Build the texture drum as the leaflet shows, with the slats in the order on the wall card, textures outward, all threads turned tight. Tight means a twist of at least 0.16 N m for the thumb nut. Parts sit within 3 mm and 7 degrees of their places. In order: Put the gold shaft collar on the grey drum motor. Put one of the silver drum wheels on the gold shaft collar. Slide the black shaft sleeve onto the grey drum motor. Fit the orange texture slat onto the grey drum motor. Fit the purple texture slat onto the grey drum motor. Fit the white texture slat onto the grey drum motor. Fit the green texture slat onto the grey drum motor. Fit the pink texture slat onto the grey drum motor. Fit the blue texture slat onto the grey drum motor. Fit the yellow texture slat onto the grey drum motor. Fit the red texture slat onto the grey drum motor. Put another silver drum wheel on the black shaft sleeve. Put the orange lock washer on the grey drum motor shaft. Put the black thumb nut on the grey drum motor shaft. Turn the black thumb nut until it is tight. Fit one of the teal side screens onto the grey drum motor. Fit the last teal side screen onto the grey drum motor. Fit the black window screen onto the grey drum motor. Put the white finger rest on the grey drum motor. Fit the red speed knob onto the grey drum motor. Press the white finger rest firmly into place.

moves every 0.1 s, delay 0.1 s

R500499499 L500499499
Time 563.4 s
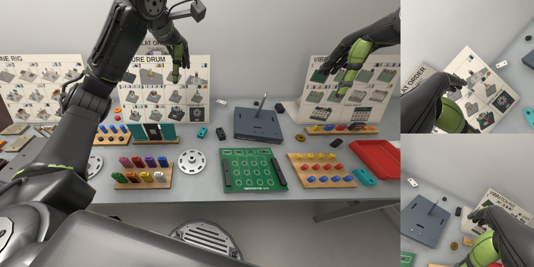C549 R582541331500600500524500597096t515488623i521606624m504606625r487607622l472604602e617541265 L482551366500600500476500403096t515512623i521394624m504394625r487393622l472396602e423554323

R499497499 L500497499
R499492499e500493500 L499492499e500493500
R499485499e500486500 L499485499e499486500
R500479499e500481501 L499479499e500481500
R500475499e499478501 L499475499e502478501
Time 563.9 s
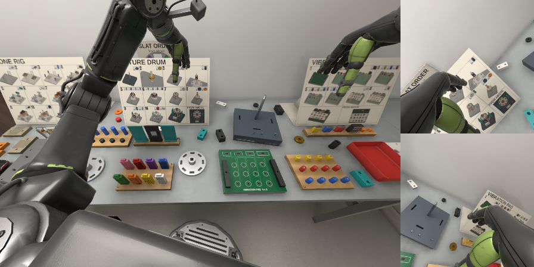C549 R582540331500600500524500597096t515488623i521606624m504606625r487607622l472604602e617541265 L482551366500600500476500403096t515512623i521394624m504394625r487393622l472396602e423555323

R499475499e499478501 L500475499e502478501
R499478499e499480501 L500478499e501479500
R500480499e500482501 L500480499e500481500
R500479499e500481500 L499479499e500481500
R499480499e500481500 L499479498e500481500
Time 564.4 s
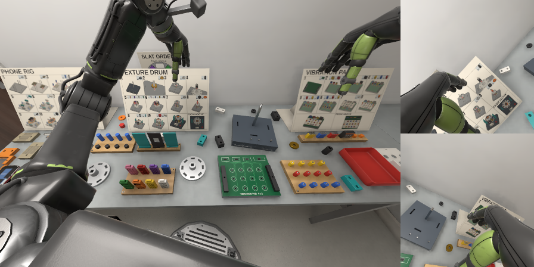C549 R582539331500600500524500597096t515488623i521606624m504606625r487607622l472604602e617541266 L482550366500600500476500403096t515512623i521394624m504394625r487393622l472396602e423554323

R499480498e500482500 L499480498e500482500
R500481498e500483500 L500482499e500483500
R500483499e500484500 L500483499e500484500
R500483499e500484501 L499483499e500484500
R499480499e500481501 L499479499e500481500
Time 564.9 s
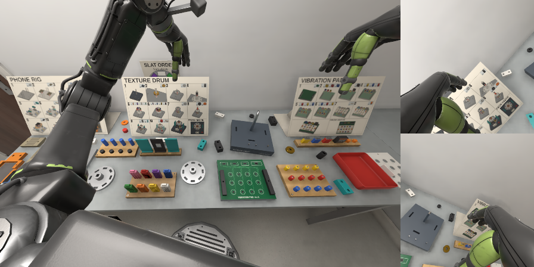C549 R582539331500600500524500597096t515488623i521606624m504606625r487607622l472604602e617540265 L482549366500600500476500403096t515512623i521394624m504394625r487393622l472396602e423554323

R499478499e500479500 L500478499e500479500
R499481498e500482500 L500482499e500482500
R500487498e501487499 L499488498e499488499
Re501494500 L499494498e499494500
hold
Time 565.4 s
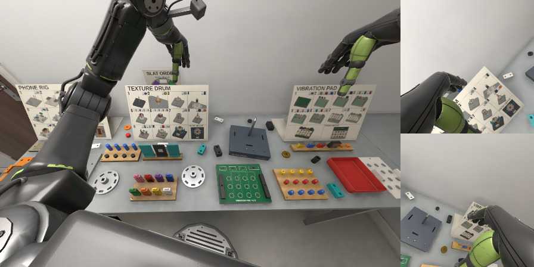C549 R582540331500600500524500597096t515488623i521606624m504606625r487607622l472604602e617541265 L481551365500600500476500403096t515512623i521394624m504394625r487393622l472396602e423554322

hold
hold
hold
L495498503500498500500e495495499
L488498508500496500500e488490496
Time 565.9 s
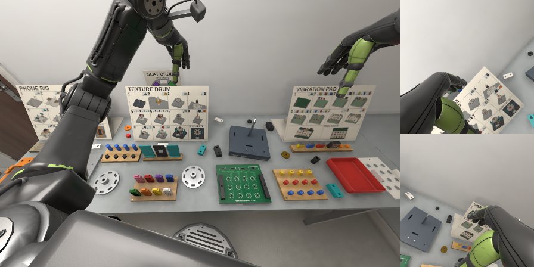C549 R582541331500600500524500597096t515488623i521606624m504606625r487607622l472604602e617541265 L481551366500600500476500403096t515512623i521394624m504394625r487393622l472396602e423554322

Re500498500 L479498513500493500500e482487494
L474498516501490500500e480484492
L469500520500488500500e482487492
L466498522500487499500e487491494
L465499523500487500500
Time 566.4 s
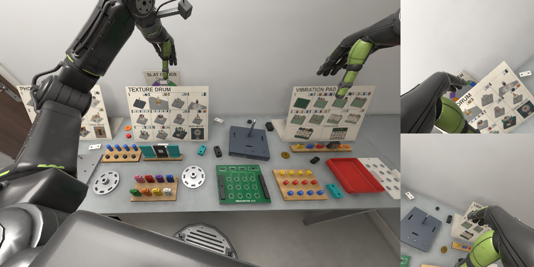C549 R582541331500600500524500597096t515488623i521606624m504606625r487607622l472604602e618541265 L468552375500600499493499400096t515512623i521394624m504394625r487393622l472396602e414548319

L466499523501487500500
L467499522501487500500
L467498522501487500500
L471498519501488500500
L475498516500490500500
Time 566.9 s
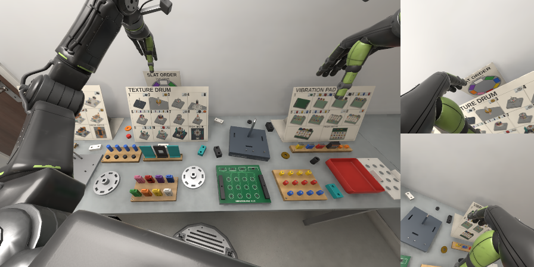C549 R582542331500600500524500597096t515488623i521606624m504606625r487607622l472604602e618541265 L450552388501600500518500402096t515512623i521394624m504394625r487393622l472396602e410547317

L482499512500493501500
L489499507501496501500
L495499502
hold
hold
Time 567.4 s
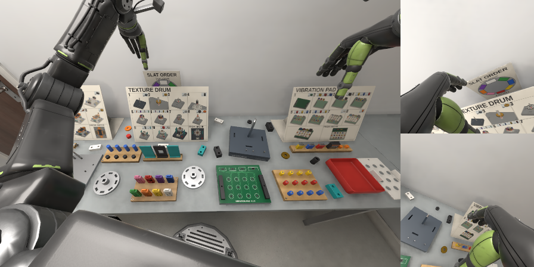C549 R582542331500600500524500597096t515488623i521606624m504606625r487607622l472604602e618541264 L443552393500600500527500404096t515512623i521394624m504394625r487393622l472396602e411546317

L500499498500499500500
hold
L501499499
hold
Ri499500500m500493500r500499500
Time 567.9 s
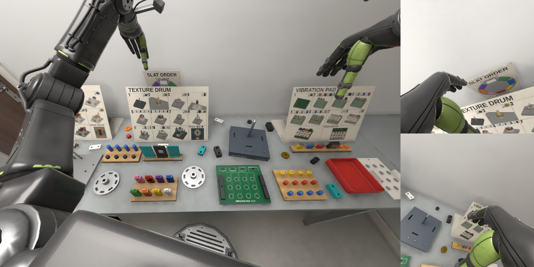C549 R582542331500600500524500597096t515488623i521606624m504606625r487607622l472604602e618541265 L443553393500600500528500404096t515512623i521394624m504394625r487393622l472396602e411546317

Ri497500500m500467494r500480501l501492504 L500498498
Ri495500500m501445473r501448487l503463506
Ri495500500m502450457r502438457l507439486
Rm502474461r502460447l506448460
Rl504475456
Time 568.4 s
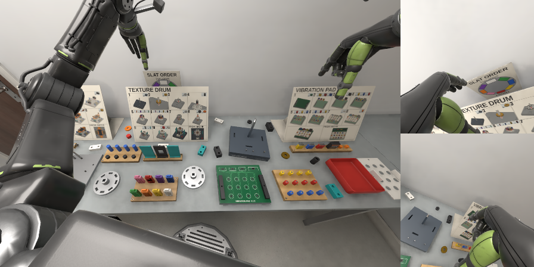C549 R582542331500600500524500597073t515488623i516605624m505547590r489544593l477550599e618541265 L443552393500600500528500404096t515512623i521394624m504394625r487393622l472396602e411546317

Rm500498493r501499488
Rm500499495r500500498
Rr500500498
Rr500501497l501500498 Lr500502500
Rr500500498 Li501500500m501500500r500520501l501508504
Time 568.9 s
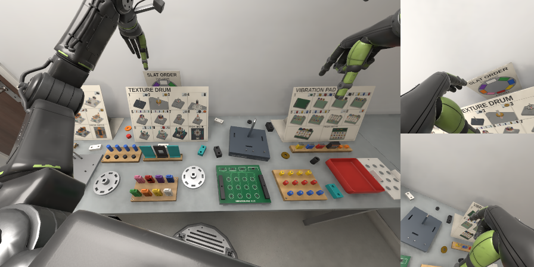C549 R582542331500600500524500597071t515488623i515605624m506543575r490540568l479538563e618541265 L443552393500600500528500404096t515512623i521394624m504394625r487393622l472396602e411546317

Rl500500498 Li502500500r501551487l503537506
Rr500500499 Li502500500m502500500r502562457l507561486
Rl500500499 Lr502540448l506552460
Lr502514464l504525456
Lr501501487
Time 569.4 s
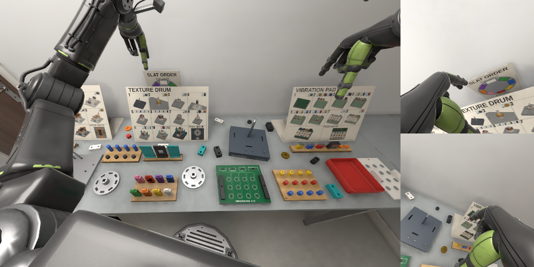C549 R582542331500600500524500597071t515488623i515605624m506543574r490540566l479539560e618541265 L443552393500600500528500404096t515512623i523394624m506394625r490460575l479461578e411546317

hold
Lr500499496l500500495
Lr500500498l500500498
Lr500500498l500500498
hold
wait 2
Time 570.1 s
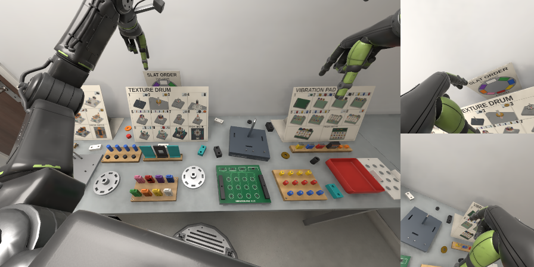C549 R582542331500600500524500597071t515488623i515605624m506543574r490540566l479539560e618541265 L443552393500600500528500404096t515512623i523394624m506394625r490460567l478462560e411546317

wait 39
R499500499t500501501i500498501 L499499498t500499500i500501500m500501500
R497502499t500512501i500483499 L496501492501502499500t500488501i500515501m500512500
R494505499501500501500 L492505484501503497500
R488510500501500503500t500513501i500487495e502501497 L486508475501504496500t500486501i501513500m500512500
R482515501501500504500i500494492e502498495 L481510468501505495500t500489500i501511500m500512500e464513476
R477519501501500505500t500504497i500496492e501500498 L479512464501506494500t500488500i500505500m500512500
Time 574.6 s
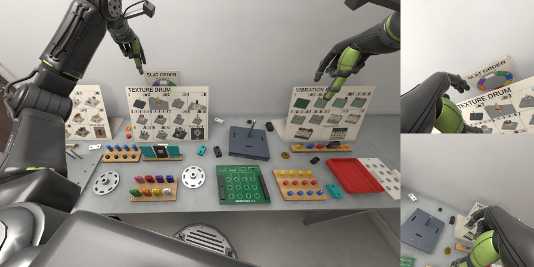C549 R578545331497600501524500597047t515502625i515586621m506543574r490540566l479539560e618541264 L438555385504600502523501403073t515498625i524411625m506408625r490460567l478462560e403549313

R474522501502500505500t500506492i500496492e499507503 L479512464501507493500t500495500i500505500m500506500
R474523503502500506500t500507490 L481512465500507493500t500495500i500504500m500505500
R475526504501500506500t500503493i500499498 L483516466500507494500t500496500i500503500m500502500r500500499l500499499
R476524503502500506500t500503495i500499499 L484516465500507494500t501481498i499509499m500509498r500500498l501499498
R475525502502500506500t500504500i501495499m500500499r500500499l500501498 L483517463500507494500t500495500i500503500m500503500r500500499l501500500
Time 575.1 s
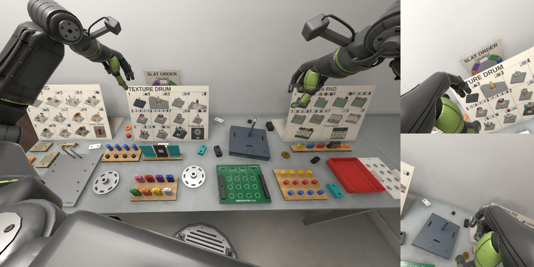C549 R564558334487599503524500597037t515510615i515581612m506543574r490540566l479539560e618545265 L429562367516599502510501401052t515487624i524419625m506419625r490460566l478461559e382554293

R475525501502500506500t500501499i500501500m500501500r500499500l500500499 L484517463500506494500t500504500i500499500m500499500r500500501
R475525501501500506500t500500497i500502501r500500501 L484518463500506494500l500500501
R476525502501500506500m500500501r500500501 L485519464500507494500t500505500
R475525502502500506500 L485520466500507495500
R475524502502500506500t500500499 L485520467499507495500
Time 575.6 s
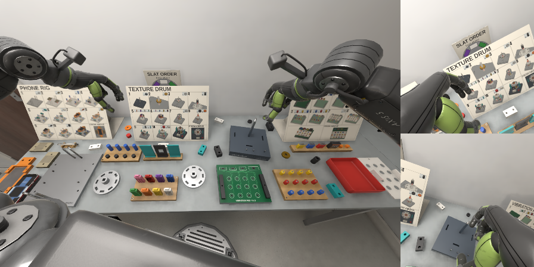C549 R549572336476597506525500597035t515512612i515581612m506544575r490540566l478539559e616553270 L420573347526597500498501400051t515486624i524420625m506419625r490460566l479461560e369546262

R475523503502500506500 L485520466499507494500
R475523502502500506500 L485520467500506494500
R476524501502500506500 L484520467499506495500e503499462
R476524501502500506500 L485520466499507496500
R477523501501500506500 L486520467499507496500
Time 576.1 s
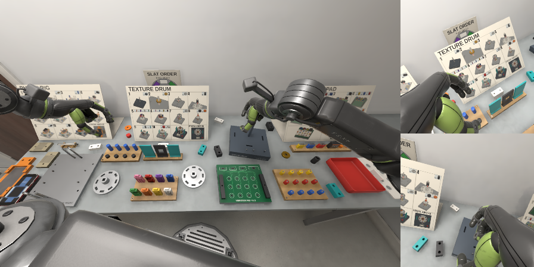C549 R535585337466594509525500597035t515512611i515581612m506544575r490540566l478539559e611562274 L412585329535593495486500401052t515486624i524420625m506419625r490460566l479461560e369538237

R482517501501500505500 L488518469499506496500
R487513500501500503500 L490516473499505496500
R492509500501500502500 L494511479499504497500
R495505500 L497507486499503498500
R498502499 L499503493
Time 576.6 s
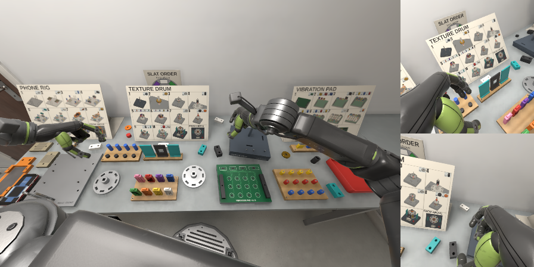C549 R526593338460591510524500597035t515512611i515581612m506544575r490540566l478539559e607570277 L407593315541591491476501403052t515486624i524420625m506419625r490460566l479461560e372542223

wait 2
L501499499
hold
R502498499 L501498498
hold
L501498498
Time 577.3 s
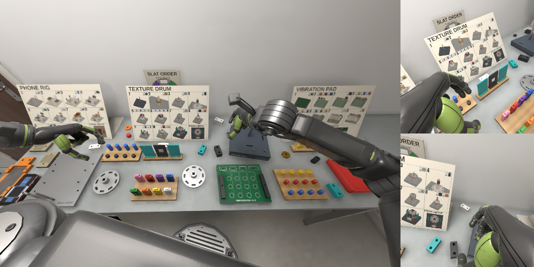C549 R526593338460591510524500597035t515512611i515581612m506544575r490540566l478539559e607570277 L407594314542590490476500403052t515486624i524420625m506419625r490460566l479461560e373542222

hold
hold
R501499499
B501498500
B503491500
B506480500
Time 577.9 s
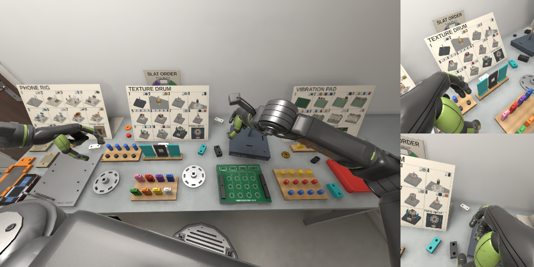C549 R526593338460591510524500597035t515512611i515581612m506544575r490540566l478539559e607570277 L407594314542590490476500403052t515486624i524420625m506419625r490460566l479461560e373542222

R505499499500500501500 L504498499500500501500 B510470500
B513461500
B515453500
L502499501 B517447500
B519442500
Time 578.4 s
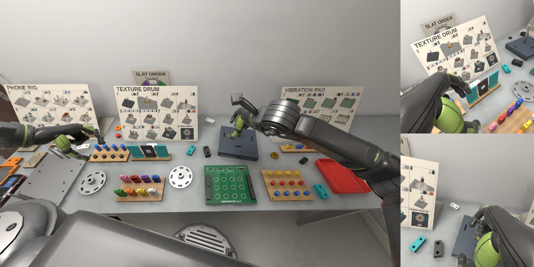C549 R527593338459591510524500597035t515512611i515581612m506544575r490540566l478539559e609570276 L408594314541591490476500403052t515486624i524420625m506419625r490460566l479461560e374542221

B520439500
B521437500
B520438500
B520438501
B519442501
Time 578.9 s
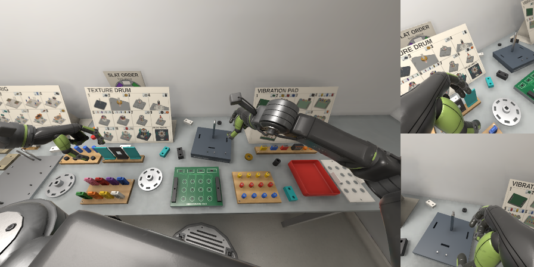C549 R526593338459591510524500597035t515512611i515581612m506544575r490540566l478539559e607570276 L407594314541591490476500403052t515486624i524420625m506419625r490460566l479461560e373542221

R498499499 B517447500
B514454500
B513461500
B510471500
B506481500
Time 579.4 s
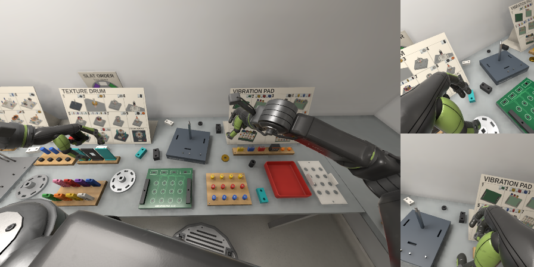C549 R525593338459591510524500597035t515512611i515581612m506544575r490540566l478539559e606570277 L406594314541591490476500403052t515486624i524420625m506419625r490460566l479461560e372542221

B503491500
hold
hold
hold
hold
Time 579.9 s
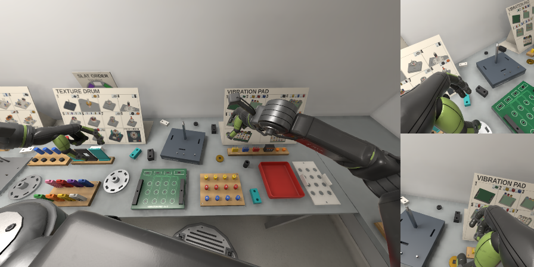C549 R525593338459591510524500597035t515512611i515581612m506544575r490540566l478539559e607570277 L406594314541591490476500403052t515486624i524420625m506419625r490460566l479461560e373542221

hold
hold
hold
R500499499
hold
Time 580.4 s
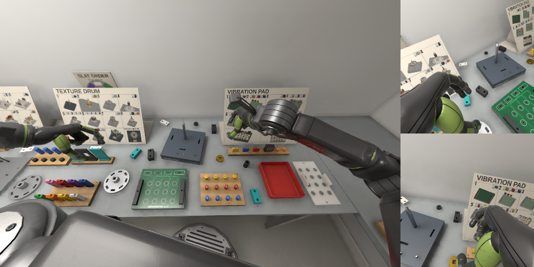C549 R526593338459591510524500597035t515512611i515581612m506544575r490540566l478539559e607570276 L407594314541591490476500403052t515486624i524420625m506419625r490460566l479461560e372542221

hold
Rt500499501i500502502
Rt501494508i499508509
Rt503486512i499516512
Rt499480510i500516509
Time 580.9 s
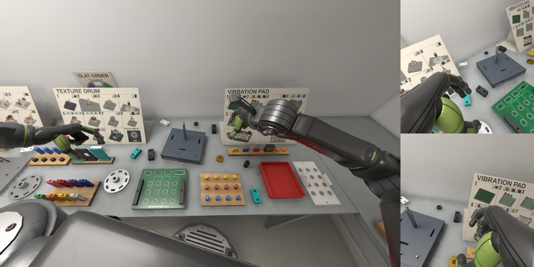C549 R526593338459591510524500597039t516510614i515585616m506544575r490540566l478539559e607570276 L407594314541591490476500403052t515486624i524420625m506419625r490460566l479461560e373542221

Rt500483504i501513502
Rt498490500i501507499
hold
hold
R501506499500499500500t500503501i500498501
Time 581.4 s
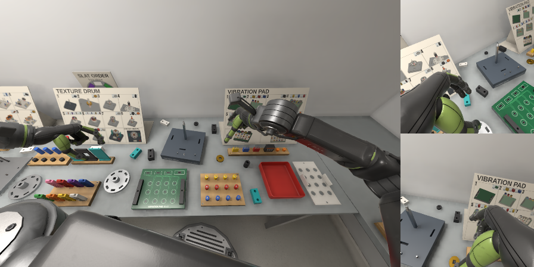C549 R526593338459591510524500597071t515488623i515606624m506544575r490540566l478539559e607570276 L407594314541591490476500403052t515486624i524420625m506419625r490460566l479461560e373542221

R500514500500497500500t500511502i500489502
R500525500500494500500t500515501i500489501
R500534500500492500500t500512500i500487500
R500539500500492501500t500509499i500489500
R500542501500491501500t500501500i500497500
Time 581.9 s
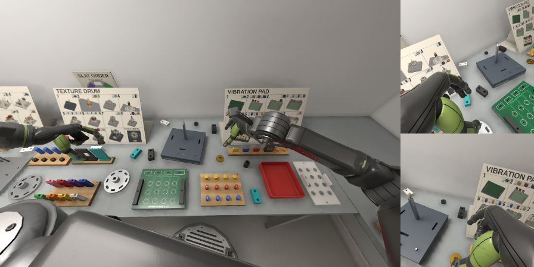C549 R525606338459591506515500599048t515503625i515590625m506544575r490540566l478539559e608575274 L407594314541591490476500403052t515486624i524420625m506419625r490460566l479461560e373542221

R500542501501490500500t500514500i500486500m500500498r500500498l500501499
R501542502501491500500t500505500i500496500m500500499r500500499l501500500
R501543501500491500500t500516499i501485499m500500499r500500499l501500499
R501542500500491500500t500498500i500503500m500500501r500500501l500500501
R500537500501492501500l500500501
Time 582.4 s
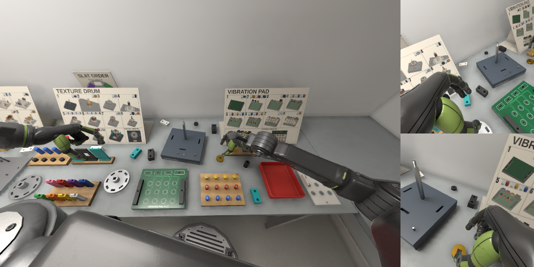C549 R525630339458591498497500600027t515517624i516576625m506544574r490540565l479539559e608584269 L407594314541591490476500403052t515486624i524420625m506419625r490460566l479461560e373542221

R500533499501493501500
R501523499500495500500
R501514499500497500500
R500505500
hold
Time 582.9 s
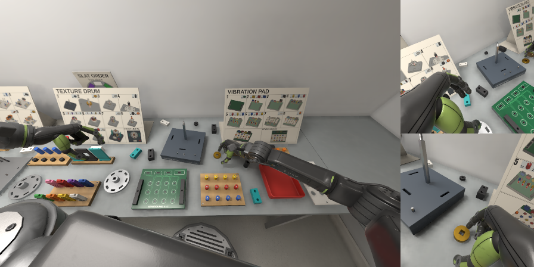C549 R525644339458591494487500599037t515511625i515583625m506544574r490540566l479539560e606589267 L407594314541591490476500403052t515486624i524420625m506419625r490460566l479461560e373542221

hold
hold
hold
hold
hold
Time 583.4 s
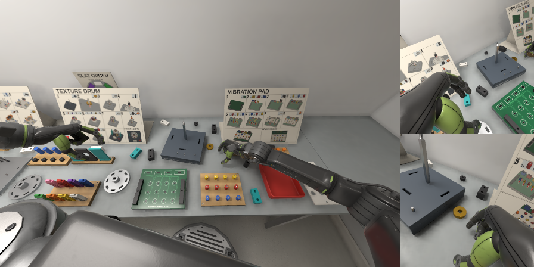C549 R525643339458591495487500599037t515511625i515583625m506544574r490540566l479539560e606589267 L407594314541591490476500403052t515486624i524420625m506419625r490460566l479461560e373542221

R497498506500502500500
R492497513500505500500
R489496517500508500500
R488495519500510500500
R487495520500510500500
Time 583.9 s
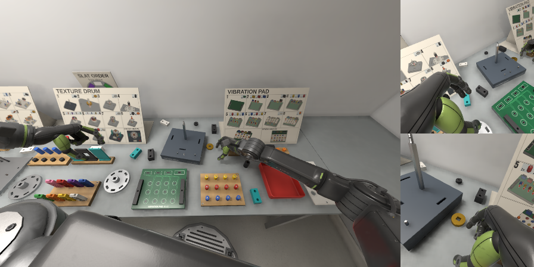C549 R521642345458591498496500600037t515511625i515583625m506544574r490540566l479539560e602590271 L407594314541591490476500403052t515486624i524420625m506419625r490460566l479461560e373542221

R488496521500510500500
R488496521501510500500
R488498519501509500500
R491504513500507500500
R495509507500504500500
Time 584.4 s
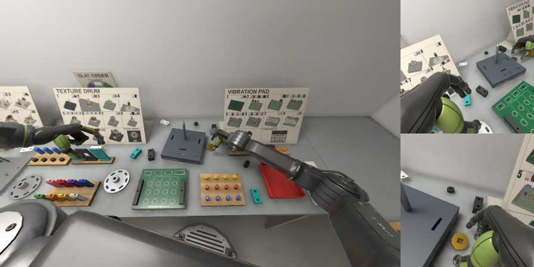C549 R514641357458590506513500599037t515511625i515583625m506544574r490540566l479539560e590593278 L407594314541591490476500403052t515486624i524420625m506419625r490460566l479461560e373542221

R498507502
hold
hold
hold
R500502499
R500505499500501500500
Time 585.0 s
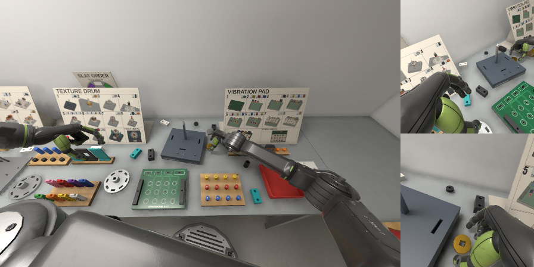C549 R513644358458590506515500599037t515511625i515583625m506544574r490540566l479539560e587595279 L407594314541591490476500403052t515486624i524420625m506419625r490460566l479461560e373542221

R500507498
R500507498
R499506499
R499506499501500499500
hold
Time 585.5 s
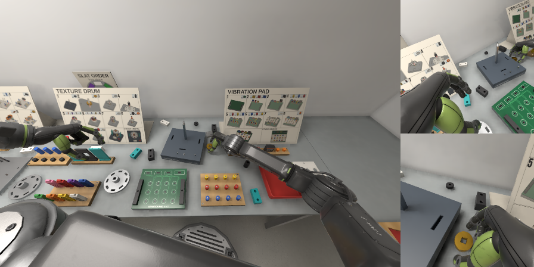C549 R513648358458591507516500599037t515511625i515583625m506544574r490540566l479539560e585596278 L407594314541591490476500403052t515486624i524420625m506419625r490460566l479461560e373542221

R501502498500500500500
hold
Rt499499500
R501501499
hold
R500500499t499505500i500495500
hold
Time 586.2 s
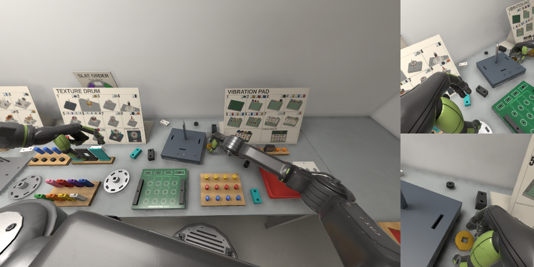C549 R512648358458591507516500599037t516511624i515583625m506544574r490540566l479539560e585597278 L407594314541591490476500403052t515486624i524420625m506419625r490460566l479461560e373542221

Ri500495500
R501500499t499504500i500495500
Rt499504500i500495500
Rt500504500i500495500
Rt499505500i500495500
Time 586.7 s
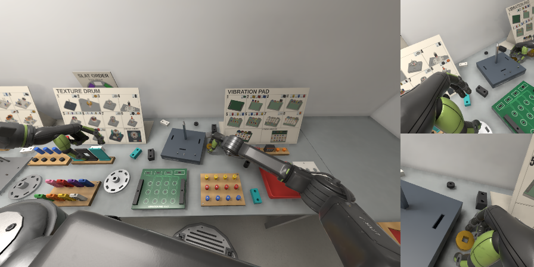C549 R512648358458591507516500599029t516515625i515575626m506544574r490540566l479539560e585597278 L407594314541591490476500403052t515486624i524420625m506419625r490460566l479461560e373542221

Rt499505500i500494500
Rt499505500i500494500
Rt499506500i500499500
Rt499506499i500494499m500500499
Rt500513497i501487496m500500497r500500497l500501498
Rt501520495i503479494l501500497
Rt501521495m500500497r500500497l501500497
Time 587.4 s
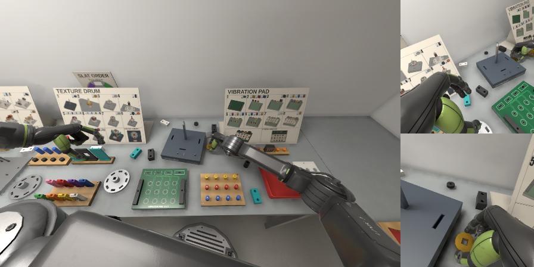C549 R512648358458591507516500599022t516519625i515569626m506544573r490540566l479539559e585597278 L407594314541591490476500403052t515486624i524420625m506419625r490460566l479461560e373542221

Rt501522495i503480494m500500497r500500497l501501497
Rt500521495m500500497r500500497l501500498
Rm500500497r500500497l500500498
Rm500500497r500500497l500500498
hold
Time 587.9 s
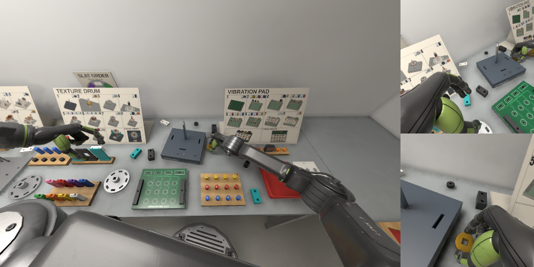C549 R512648358458591507516500599021t516520624i516568625m506544568r490540561l479539555e585597278 L407594314541591490476500403052t515486624i524420625m506419625r490460566l479461560e373542221

R501499500m500500497r500501497l500501498
R501494499
R501489499t500518496i502483495m500500497l500501498
R500486499t501512498i501489497m500501498r499501499
R499487499t501510499i501491498l500501499
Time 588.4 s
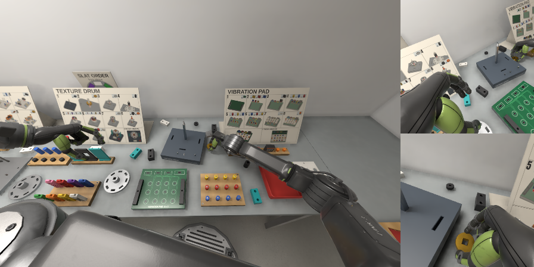C549 R512646357459591507516500599021t515520624i515569625m506544564r490541557l478541552e586596278 L407594314541591490476500403052t515486624i524420625m506419625r490460566l479461560e373542221

R500487499t501512498i501488497r500502499
R501487499t502514498i502486497
R501487499t502517497i502484496
R501487499t502519496i503482495
R501487499t502520495i503480494
